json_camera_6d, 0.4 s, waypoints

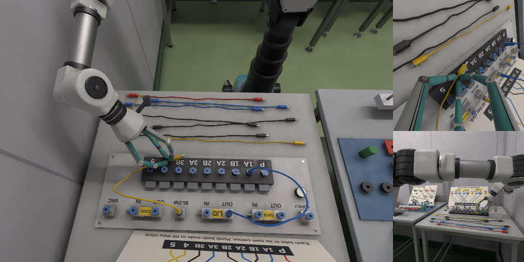R -90 84 636, 48 59 65, 34 56 -76, 9, tips 0 -11 199, 9 5 199, -9 6 199. Base. Camera 654, -1 -43 -90
{"arm": {"position": [-0.090, 0.084, 0.636], "rotation": [0.808, -0.585, -0.070, 0.337, 0.557, -0.759], "gripper": 0.009, "thumb": [0.000, -0.011, 0.199], "index": [0.009, 0.005, 0.199], "middle": [-0.009, 0.006, 0.199]}, "base": [0.000, 0.000, 0.000]}

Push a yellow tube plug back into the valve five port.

{"arm": {"position": [-0.090, 0.086, 0.639], "rotation": [0.825, -0.559, -0.081, 0.337, 0.601, -0.725], "gripper": 0.009, "thumb": [0.000, -0.010, 0.199], "index": [0.009, 0.005, 0.199], "middle": [-0.009, 0.005, 0.199]}, "base": [0.000, 0.000, 0.000]}
